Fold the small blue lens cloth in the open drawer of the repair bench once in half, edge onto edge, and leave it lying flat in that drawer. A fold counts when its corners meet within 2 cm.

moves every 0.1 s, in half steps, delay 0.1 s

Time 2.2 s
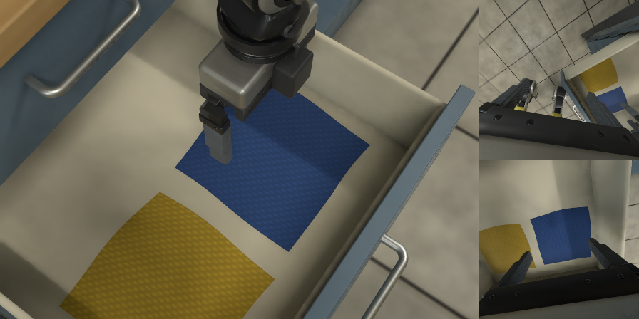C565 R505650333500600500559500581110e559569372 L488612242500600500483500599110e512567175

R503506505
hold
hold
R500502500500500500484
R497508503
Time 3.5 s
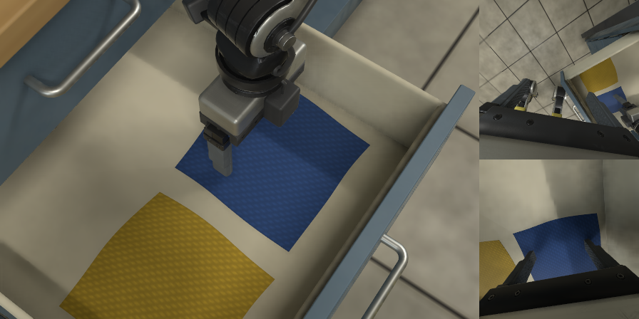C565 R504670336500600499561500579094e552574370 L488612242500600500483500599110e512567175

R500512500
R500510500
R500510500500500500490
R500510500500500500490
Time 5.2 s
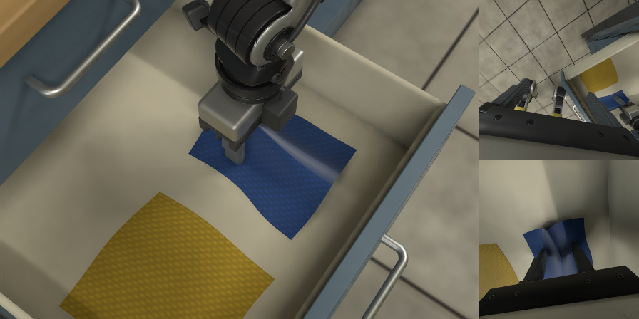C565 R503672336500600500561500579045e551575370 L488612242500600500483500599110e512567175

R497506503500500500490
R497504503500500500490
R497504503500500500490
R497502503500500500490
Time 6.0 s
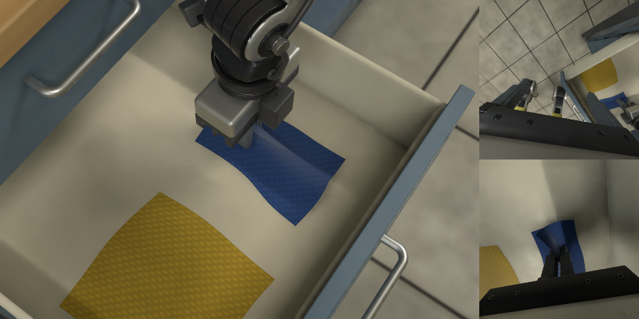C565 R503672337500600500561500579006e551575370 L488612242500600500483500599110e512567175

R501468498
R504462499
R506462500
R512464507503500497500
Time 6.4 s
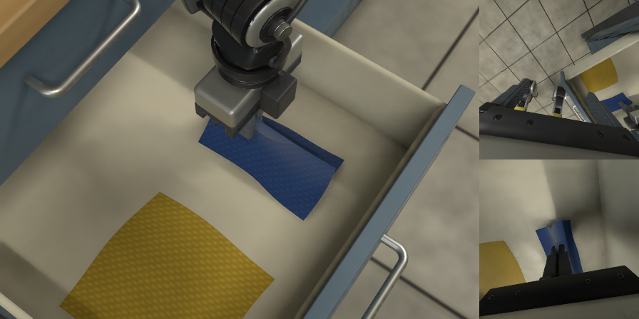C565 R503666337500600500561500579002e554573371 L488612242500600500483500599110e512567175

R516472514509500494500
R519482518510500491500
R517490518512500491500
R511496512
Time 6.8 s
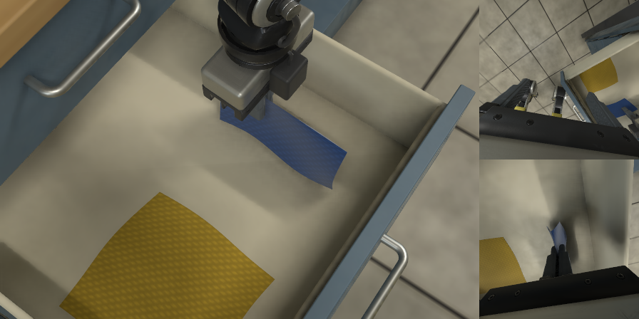C565 R506659339504600505561494579002e557570371 L488612242500600500483500599110e512567175

hold
R501500502
hold
hold
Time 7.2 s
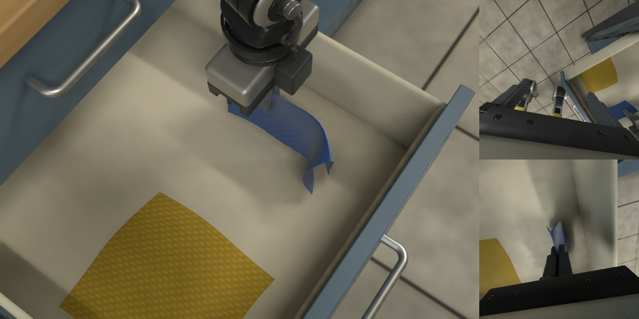C565 R508659340506599508561490579002e557570371 L488612242500600500483500599110e512567175

hold
hold
hold
hold
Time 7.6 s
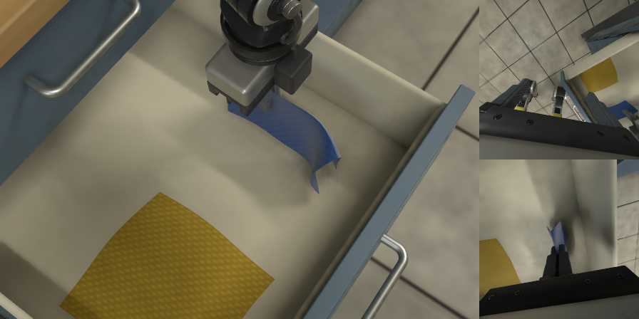C565 R508659341506599508561490578002e557570371 L488612242500600500483500599110e512567175

hold
hold
hold
hold
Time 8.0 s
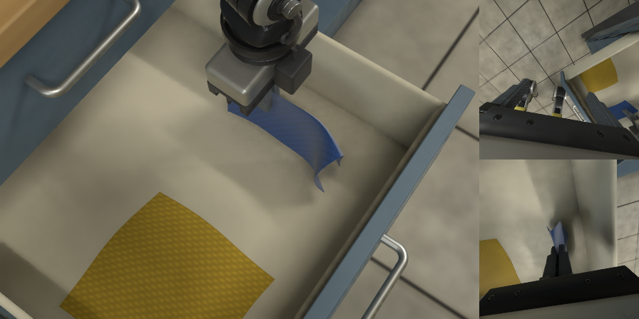C565 R508659341506599508561490578002e557570371 L488612242500600500483500599110e512567175

hold
hold
hold
hold
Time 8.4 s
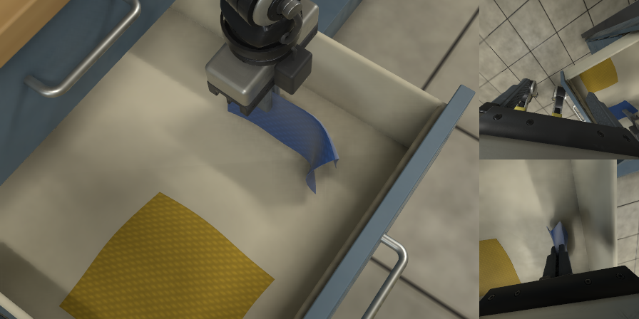C565 R508659341506599508561490578002e557570371 L488612242500600500483500599110e512567175

hold
hold
hold
hold
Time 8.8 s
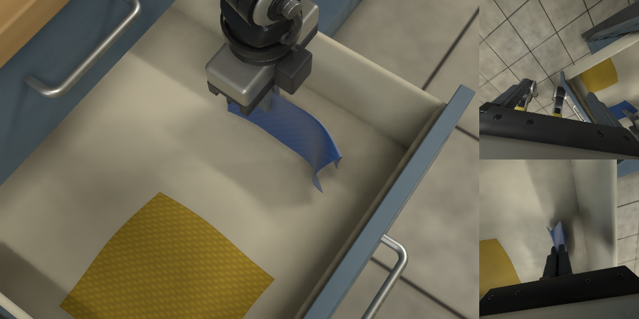C565 R508659341506599508561490578002e557570371 L488612242500600500483500599110e512567175

hold
hold
hold
hold
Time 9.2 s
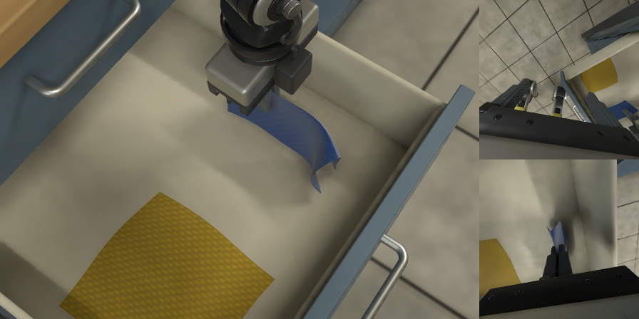C565 R508659341506599508561490578002e557570371 L488612242500600500483500599110e512567175

hold
R497506497512500491500
R493510489524500481500
R487512481529500478500
R482512478529500478500e413552467
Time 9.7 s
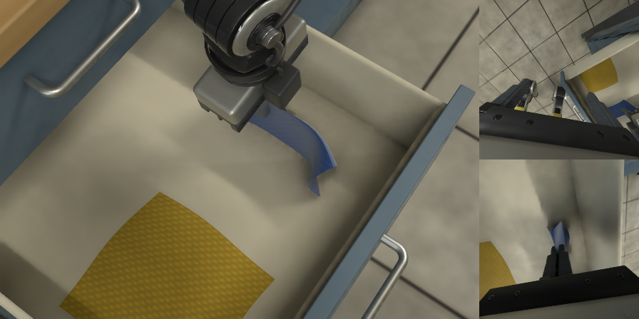C565 R507660339515597519560476576002e551574370 L488612242500600500483500599110e512567175

R478514473529500478500
R473514470528500480500
R475518467525500483500
R477518469521498484500
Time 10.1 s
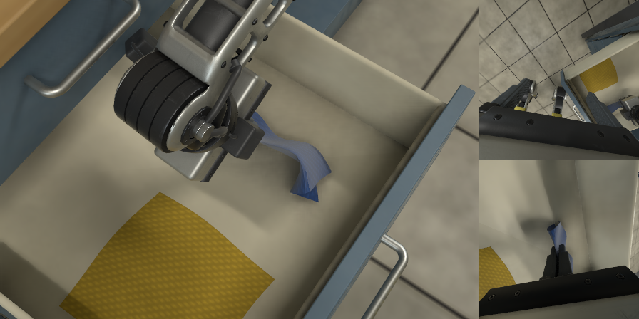C565 R501663333530587538554451569002e532586362 L488612242500600500483500599110e512567175

R482518472517498487500
R486520477513500493500
R490518484507500496500
R494512491
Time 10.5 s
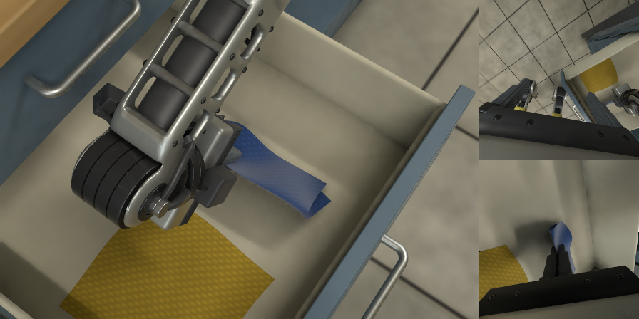C565 R498667327537579548549439563002e521593352 L488612242500600500483500599110e512567175

R497506497
R498502501500500500500
R500500500
hold
R500500500500500500514
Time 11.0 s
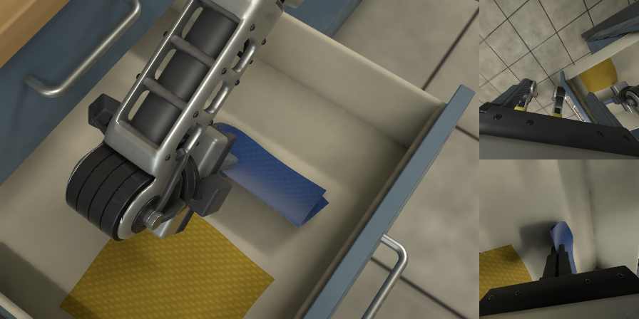C565 R497669327538579549549439562002e519595350 L488612242500600500483500599110e512567175

hold
hold
hold
R499498498500500500508
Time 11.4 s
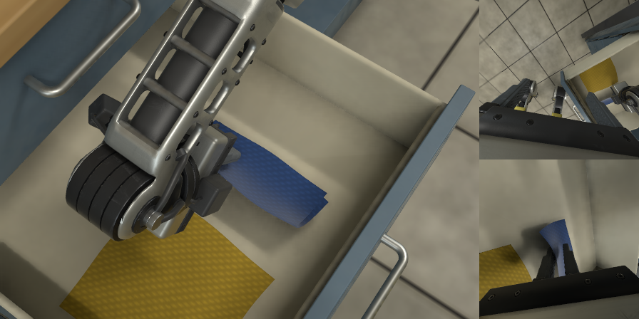C565 R497669327538579549549439562016e519595350 L488612242500600500483500599110e512567175

R493494489
R484486479
R475480469
R472476464498500501500e471484477
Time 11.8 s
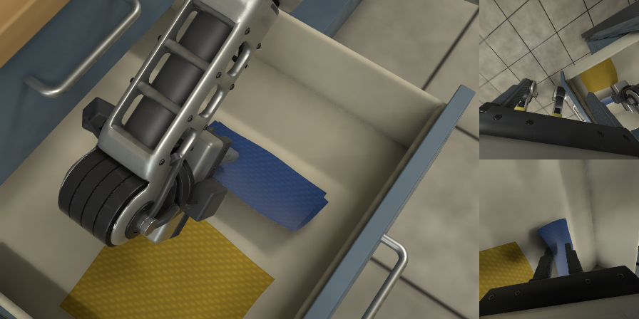C565 R495667325538579549548439562024e518595348 L488612242500600500483500599110e512567175

R478474471488500509500e488470501
R489474488476500519500
R501476510470500520500
R506480521470500520500
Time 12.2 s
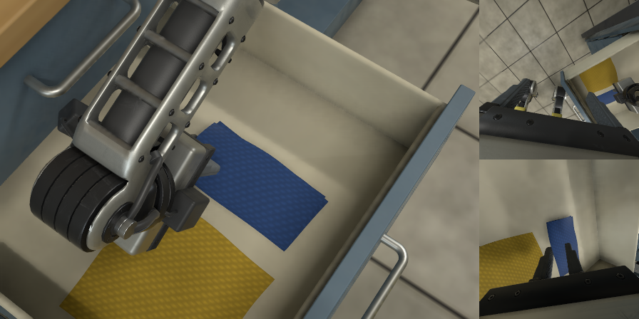C565 R491662319532585541552448567024e516590349 L488612242500600500483500599110e512567175

R508490523471500522500
R507498519473500522500
R503500512483500513500
hold
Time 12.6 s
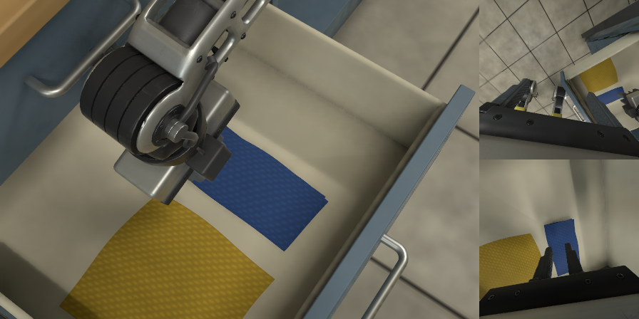C565 R492659324516596522559473576024e530584361 L488612242500600500483500599110e512567175

hold
R499508513493502506497
R498518523486502510500
R497528530483500513494
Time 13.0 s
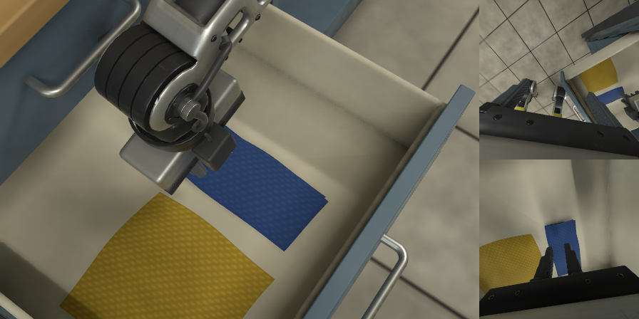C565 R492660325513598517560478577021e534582363 L488613242500600500483500599110e512567175

R497534530483500513500
R497532521483500513500
R499530511485500512500
R499532502490500509500
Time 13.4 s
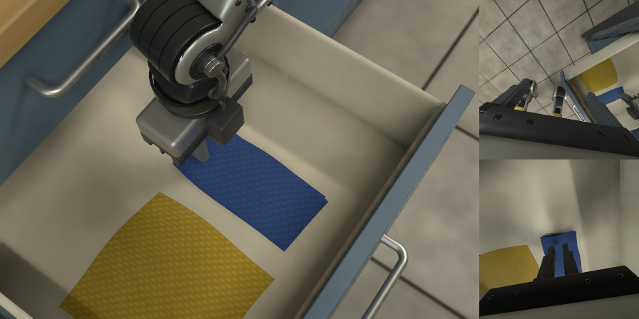C565 R492666331504600504562494579015e542580367 L488612242500600500483500599110e512567175

R500532500
R500520500
R500506500
hold
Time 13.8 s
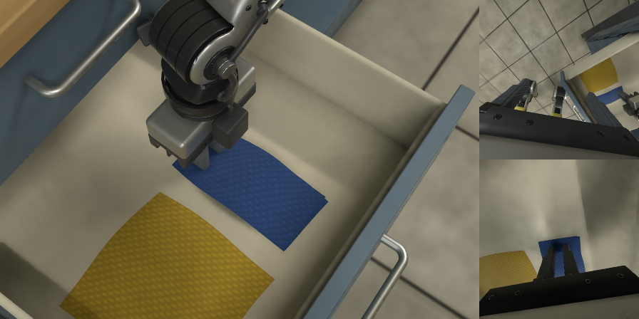C565 R492672331500600500562500579015e542581367 L488612242500600500483500599110e512567175

hold
R500488500
R500472500500500500533
R501454498
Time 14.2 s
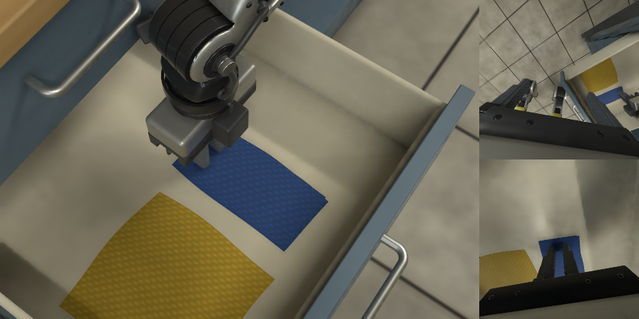C565 R492670331500600500562500579015e543580367 L488613242500600500483500599110e512567175

R505442495500500500540
R509430487500500500537
R515420478500500500540
R521418470499500498528
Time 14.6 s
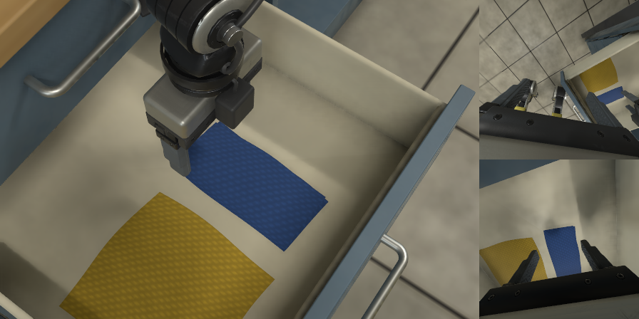C565 R493656329499600500562500579094e547576369 L488612242500600500483500599110e512567175

R524424465
R522438467
R518456475500500500500
R511478487
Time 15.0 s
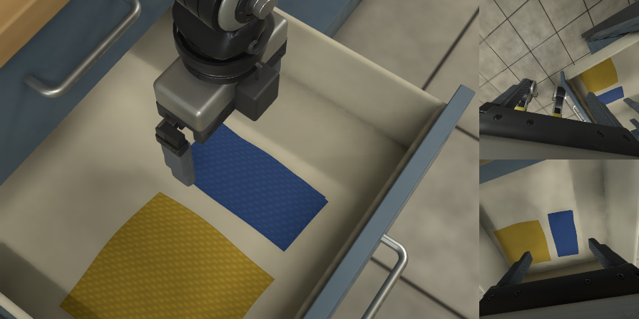C565 R498641322500600500562500579110e550573370 L488612242500600500483500599110e512567175

hold
hold
R499500498
hold
R500500500
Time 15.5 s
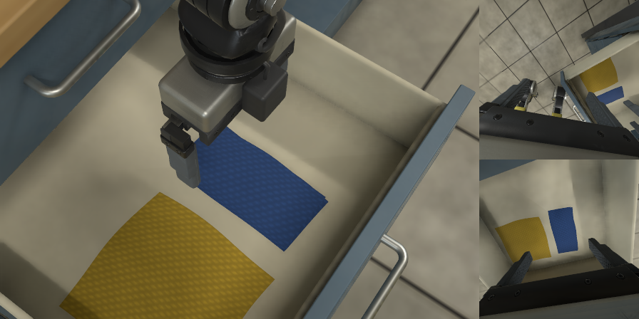C565 R499639321500600500562500579110e550573370 L488612242500600500483500599110e512567175

hold
hold
hold
hold
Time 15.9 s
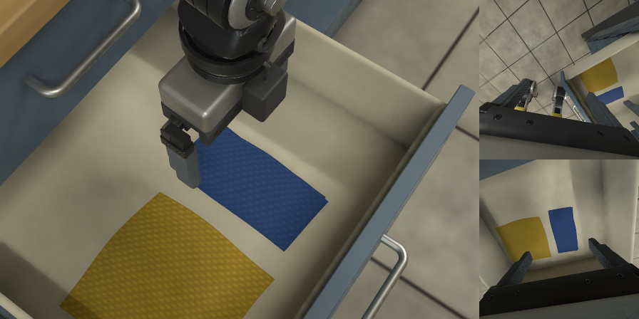C565 R499639321500600500562500579110e550573370 L488612242500600500483500599110e512567175

hold
hold
hold
hold
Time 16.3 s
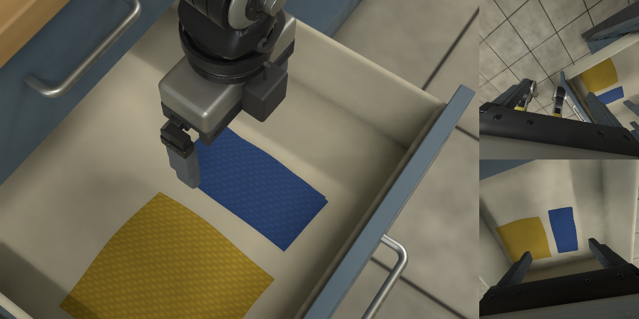C565 R499639321500600500562500579110e550573370 L488612242500600500483500599110e512567175

done
